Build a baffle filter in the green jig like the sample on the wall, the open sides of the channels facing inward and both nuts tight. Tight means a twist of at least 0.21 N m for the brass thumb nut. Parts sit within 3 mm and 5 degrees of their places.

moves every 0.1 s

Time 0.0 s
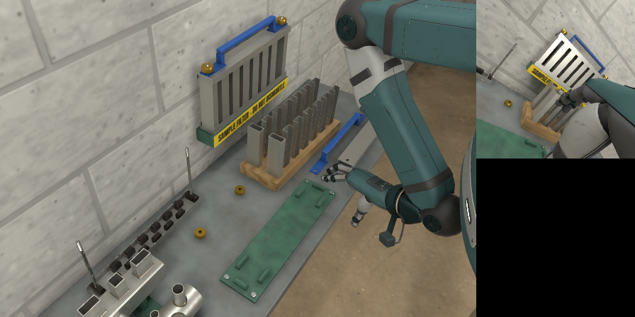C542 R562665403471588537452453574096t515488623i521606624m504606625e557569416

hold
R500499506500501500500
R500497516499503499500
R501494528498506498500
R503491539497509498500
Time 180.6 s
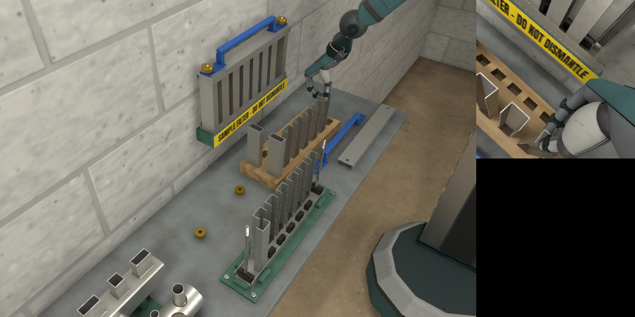C542 R567671511519595473420531552000t514531626i520545619m505543615e643552494

Rt500512498i500494496m500493494
Rt500515497i499492495m500493494
Rt501518495m500493494
Rt500519495
R501499499
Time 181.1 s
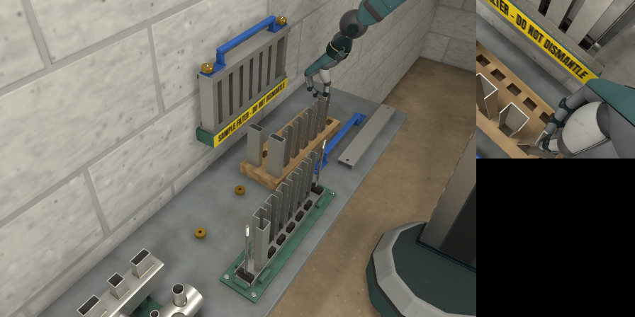C542 R567670511519595473420530552000t514532626i521543617m505543613e643551494

R501492499
R500483499
R501474499501496499500
R504472498502491497500
R508474496504481493500
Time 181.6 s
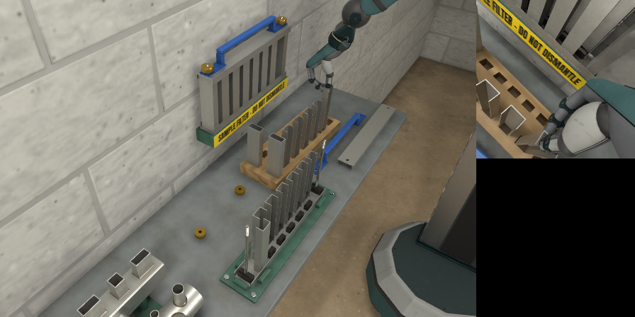C542 R568662511522595476418531548000t514532626i520543617m505543613e647546493

R512478494506471490500
R515481493507463489500
R517481492507460489500
R519481491506459489500
R520481491505458489500
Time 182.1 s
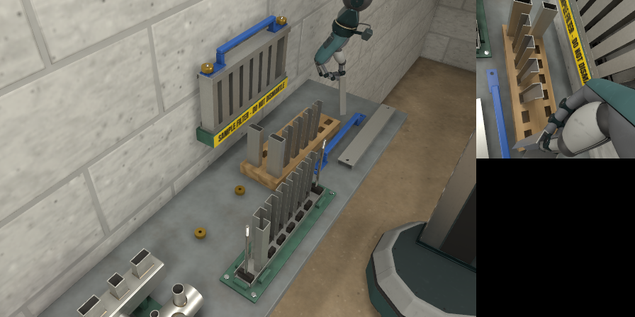C542 R577651509543590509410544496000t514532626i520543617m505543613e650541490

R520481492504458489500
R520481492502459489500
R521482492501458489500
R521481493500458490500
R522481493499458491500
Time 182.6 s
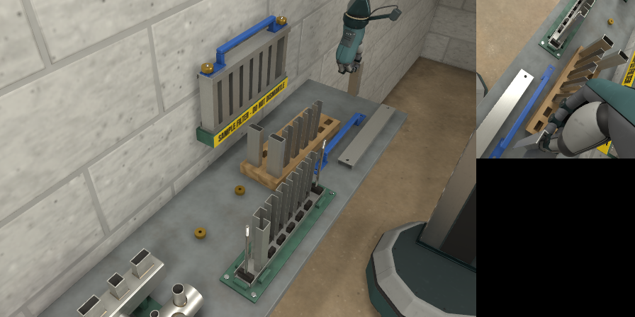C542 R586642506539582543440558445000t514532626i520543617m505543613e655536486

R523481494498458491500
R523480494497458491500
R523480494495459491500
R523480495494458491500
R524480495493458491500
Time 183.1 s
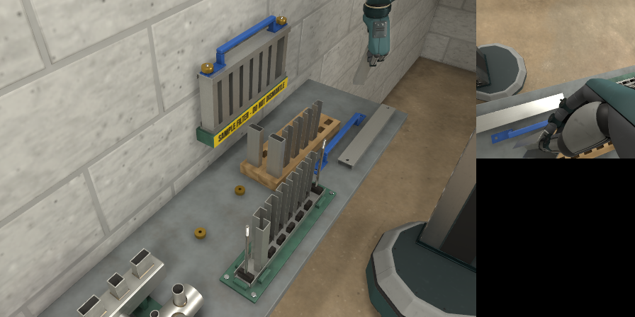C542 R598631504507581558510558419000t514532626i520543617m505543613e664529482

R524479496491459491500
R524478496490460491500
R522479497489461492500
R521480497488464493500
R517483497489470494500
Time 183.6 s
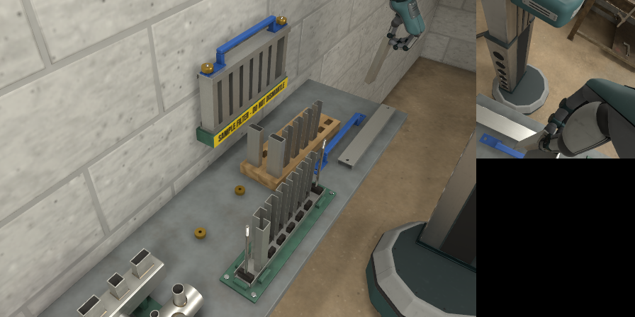C542 R609620502482591538570539440000t514532626i520543617m505543613e674523481

R513488497491478495500
R507494498495488497500
hold
hold
hold
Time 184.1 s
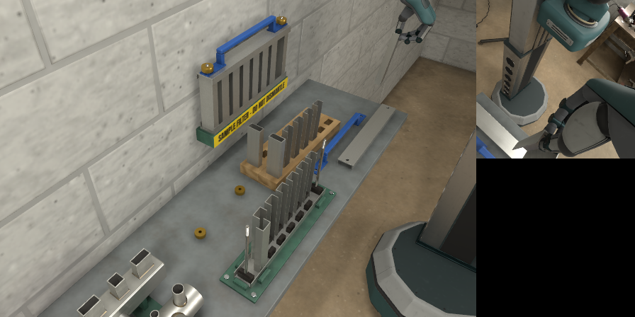C542 R612617501480594526583531453000t514532626i520543617m505543613e676522481

B503500500
B509500500
B518500500
B526500500
B533500500
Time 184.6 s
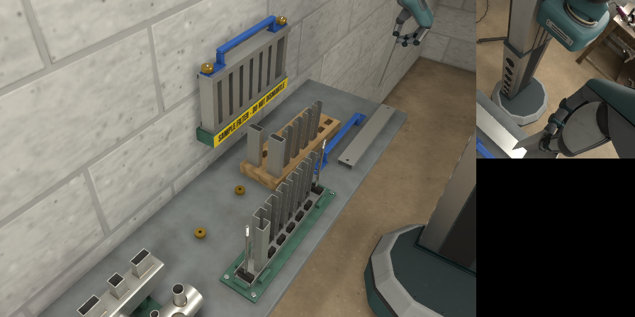C542 R608617496480594526583531453000t514532626i520543617m505543613e672522475

B540500500
B546500500
B552500500
B557500500
B562500500
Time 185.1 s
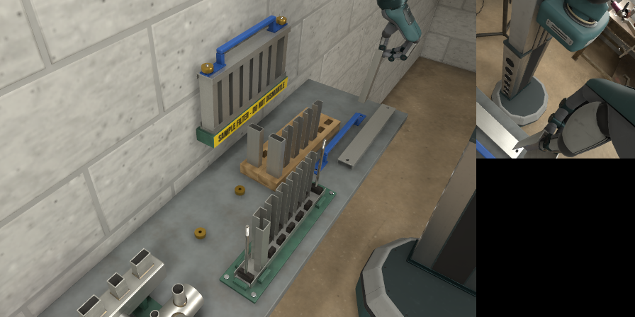C542 R594617476480594527583531453000t514532626i520543617m505543613e658522455

B566500500
B570500500
B572500500
B573500500
B575500500
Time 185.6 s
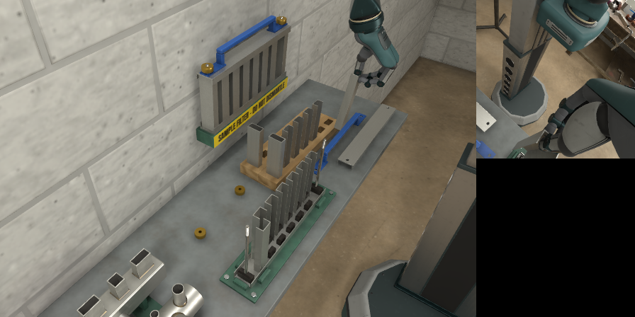C542 R574617449480594527583531453000t514532626i520543617m505543613e636522426

B575500500
B575500500
B573500500
B571500500
B567500500
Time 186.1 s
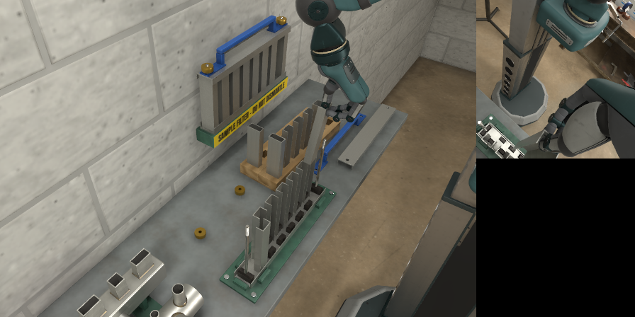C542 R549617415480594527583531453000t514532626i520543617m505543613e613522395

B564500500
B560500500
B555500500
B549500501
R501499501 B543500501
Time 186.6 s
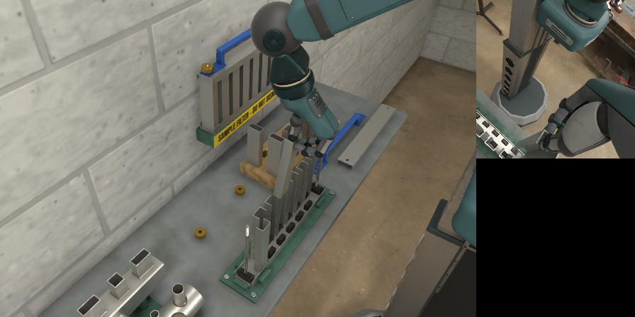C542 R531617390480594527583531453000t514532626i520543617m505543613e595522370

B536500500
B529500500
B522500500
B514500500
B507500500
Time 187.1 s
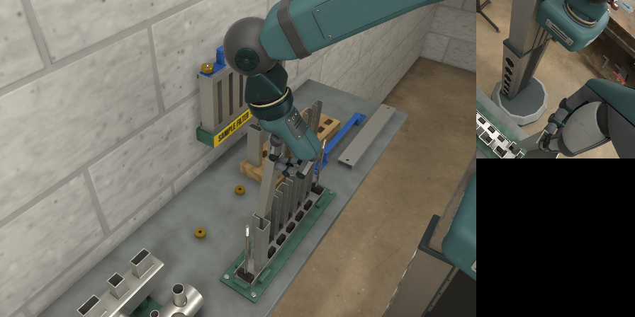C542 R523617379480594527583531453000t514532626i520543617m505543613e587522359

hold
hold
hold
hold
R505503507499501499500
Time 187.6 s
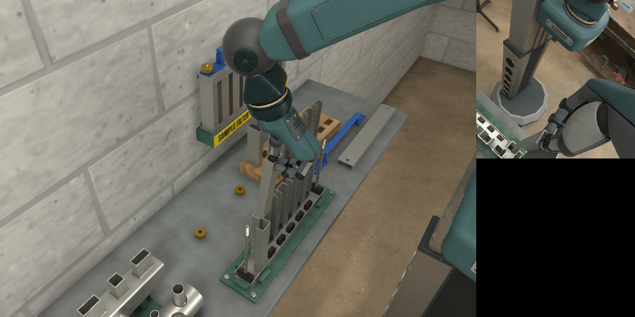C542 R523617378480594527583531453000t514532626i520543617m505543613e587522358

R510507515498501497500
R514514521497502496500
R515520522497502496500
R513529518497502497500
R510536512498501498500
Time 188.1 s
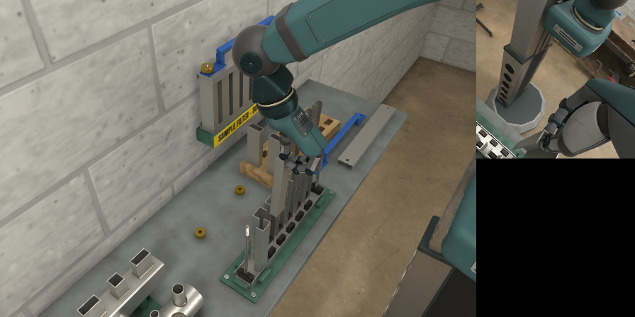C542 R530626388486597522583524449000t514532626i520543617m505543613e584524364

R505544506
R502548502
R499545500500500500500
R498540500
R497533502
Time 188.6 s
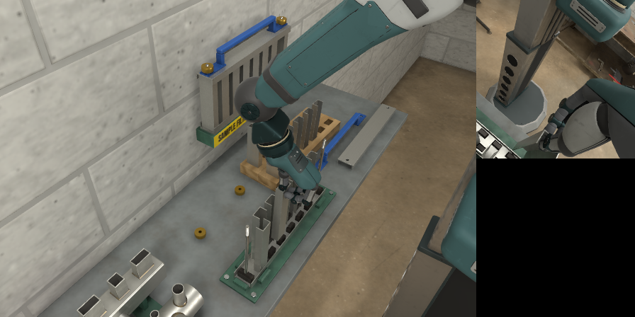C542 R531649390488597521583522448000t514532626i520543617m505543613e572532369

R496526503500501500500
R496521503
R496518503
R498511502
hold
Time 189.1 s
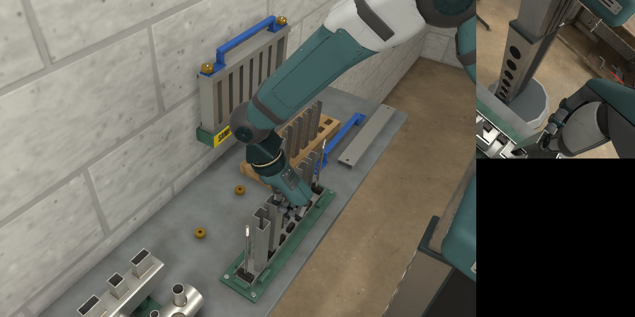C542 R529661391488597521582521448000t514532626i520543617m505543613e566538372

hold
hold
hold
hold
R499500499
hold
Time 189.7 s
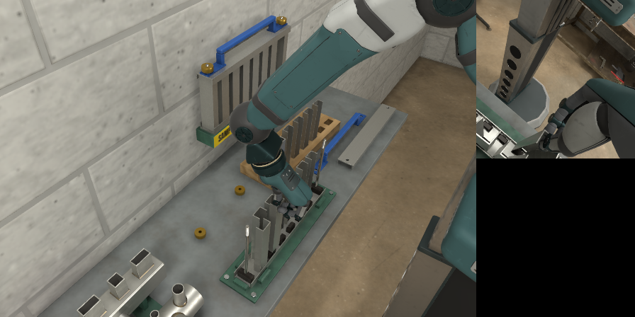C542 R529661391488597521582522448000t514532626i520543617m505543613e566538372

hold
R500499500
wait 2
R499501501
R498502502
R499503502
